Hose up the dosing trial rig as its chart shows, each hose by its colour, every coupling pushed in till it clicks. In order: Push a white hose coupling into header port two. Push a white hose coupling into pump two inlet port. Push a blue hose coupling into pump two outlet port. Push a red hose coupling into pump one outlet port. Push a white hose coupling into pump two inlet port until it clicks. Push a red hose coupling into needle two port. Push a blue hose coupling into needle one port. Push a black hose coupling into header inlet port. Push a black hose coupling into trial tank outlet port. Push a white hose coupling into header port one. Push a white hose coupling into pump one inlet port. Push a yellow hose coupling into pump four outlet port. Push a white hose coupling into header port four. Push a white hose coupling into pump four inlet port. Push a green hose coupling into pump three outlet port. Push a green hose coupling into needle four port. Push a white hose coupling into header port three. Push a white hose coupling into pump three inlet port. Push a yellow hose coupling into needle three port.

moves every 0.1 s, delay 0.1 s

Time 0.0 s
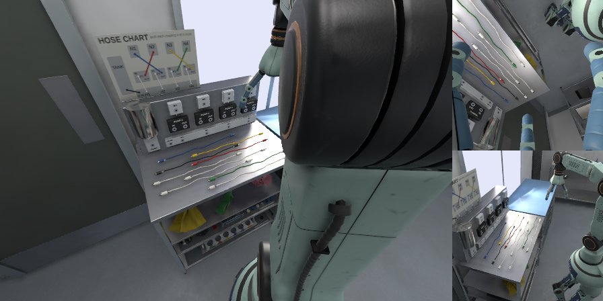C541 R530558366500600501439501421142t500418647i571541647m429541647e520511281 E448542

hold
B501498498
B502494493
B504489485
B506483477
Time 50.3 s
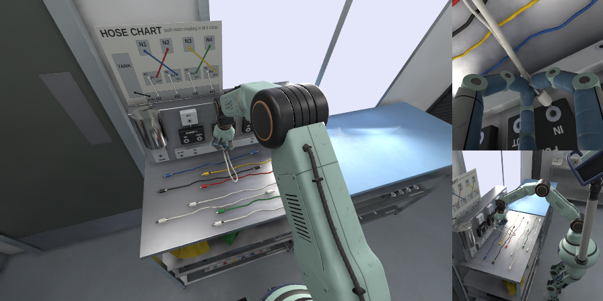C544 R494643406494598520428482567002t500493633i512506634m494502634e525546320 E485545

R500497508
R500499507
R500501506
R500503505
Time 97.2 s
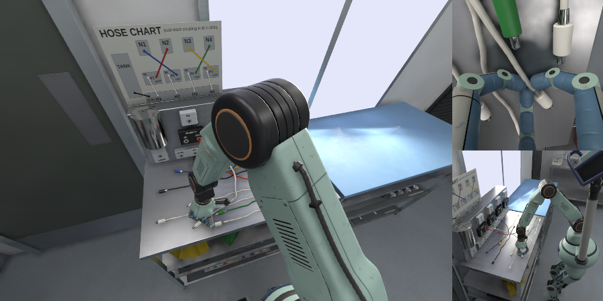C544 R475674330492599494463491408006t500490633i511506634m492503634e510537303 E485545

R502484499500502500500i493496496
R506477498500504501500
R518470496499511501500
R530468494499520501500
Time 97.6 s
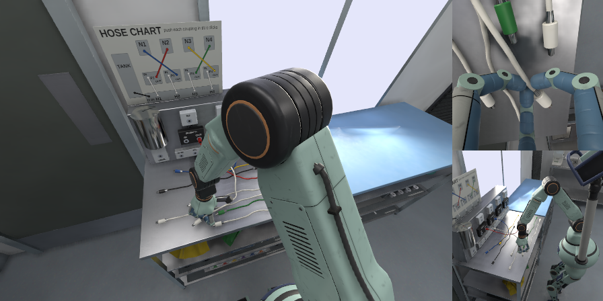C544 R480663329490599494451490413006t500490633i511506634m492503634e516530298 E485545

R539472494500527501500m506498496
R544477496501532501500t500504497i492496495m507498495
R542480500501534501500i491495494m507497495
R538481506500534501500t500505497i490495494m508497494
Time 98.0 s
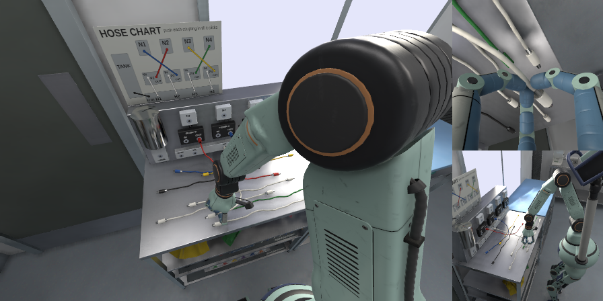C544 R498653328486599501417489445005t500490633i511506634m492503633e530520288 E485545

R532481516501535501500t500506496i489494493m509496493
R524481525501535501500
R514481536501534500500
R507482546502534500500t500505497i490495494m508497494
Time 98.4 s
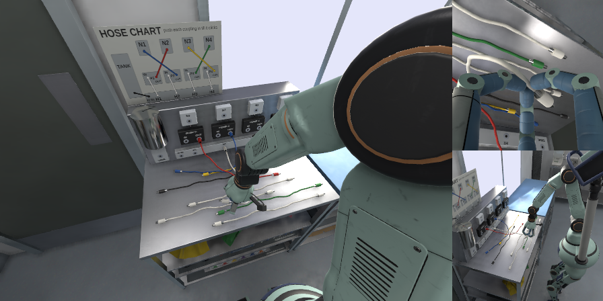C544 R507645341487599510401487493005t500490632i511506633m492503633e537517283 E485545

R499484553502533500500t500506496i489494493m509496493
R493485559502533500500t500505497i490495494m508497495
R489488562502530499500i491495494m507497495
R487492561503527499500t500504498i492496495m506498496
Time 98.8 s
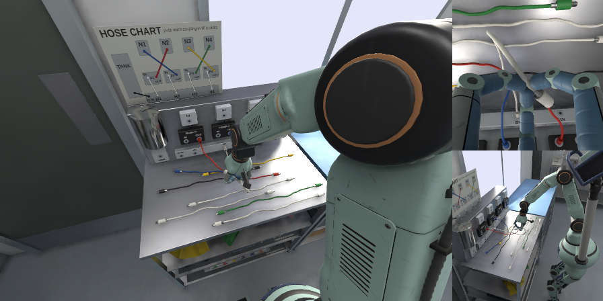C544 R505639363492598516407487534005t500490632i511506634m492503633e534521292 E485545

R485496561503524499500t500504497i491495494m507497495
R484500560502521500500t500505497i490495494m508497494
R485505554502516500500t500506496i489494493m509496493
R486509547502512500500
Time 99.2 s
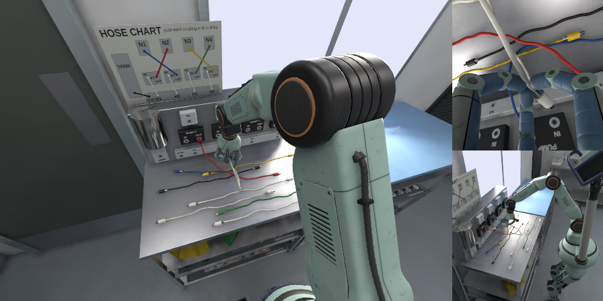C544 R498639391499598520423487563005t500490632i511506634m492503633e528532307 E485545

R488511538502507500500
R490512530501504500500
R493510523501502500500
R495508516t500505497i490495494m508497494
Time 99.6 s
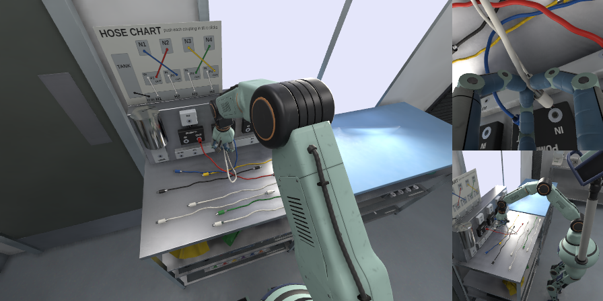C544 R494643403501598521427487567005t500490632i511506633m492503633e523544318 E485545

R497505508t500504497i491496494m507497495
Rt500502499i493497497m505499497
R500500500i493497496
Rt500503498
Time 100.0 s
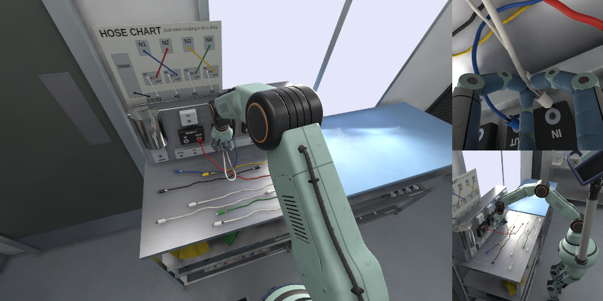C544 R494644405501598521427486567005t500490633i511506634m492503633e523546319 E485545

hold
R500500501500501500500
R499498503500503500500
R497497506500506500500
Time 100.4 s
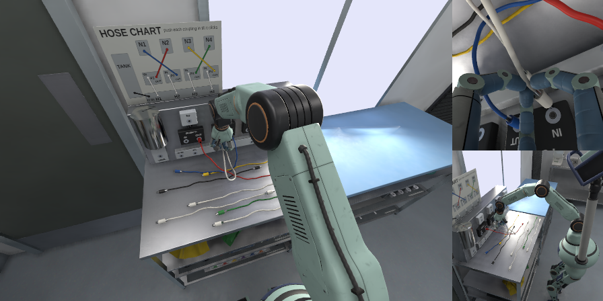C544 R493644406501598521429486569005t500490633i511506634m492503633e523546319 E485545

R497496507500507500500
R497497507500506500500
R498499506
R500502505
